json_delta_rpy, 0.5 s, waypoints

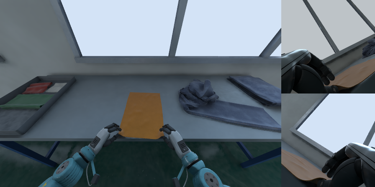R 420 -116 32, 68 37 -63, 62 16 77, 17, tips 15 31 124, 21 63 125, 4 63 125. L 425 117 33, 59 -53 -62, -60 22 -77, 12, tips 15 -33 124, 21 -60 125, 4 -60 125. Base. Head 0 40. Camera 182 0 501, 77 0 -64, 0 -100 0

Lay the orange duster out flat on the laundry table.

{"right": {"position": {"x": -2.0, "y": -2.0, "z": 20.0}, "rotation": {"roll": 1.1, "pitch": 7.3, "yaw": 10.5}, "grip": 0.38, "thumb": {"thumb_x": 0.0, "thumb_y": -9.5, "thumb_z": 0.0}, "index": {"index_x": 0.0, "index_y": 8.9, "index_z": -0.1}, "middle": {"middle_x": 0.0, "middle_y": 9.1, "middle_z": 0.0}}, "left": {"position": {"x": -4.0, "y": 0.0, "z": 20.0}, "rotation": {"roll": 2.5, "pitch": 6.3, "yaw": -4.2}, "grip": 0.38, "thumb": {"thumb_x": -0.1, "thumb_y": 11.6, "thumb_z": 0.8}, "index": {"index_x": 0.0, "index_y": -12.2, "index_z": 0.5}, "middle": {"middle_x": 0.0, "middle_y": -12.5, "middle_z": 0.0}}, "base": {"forward": 0.3, "left": 0.0, "turn_left": 0.0}}
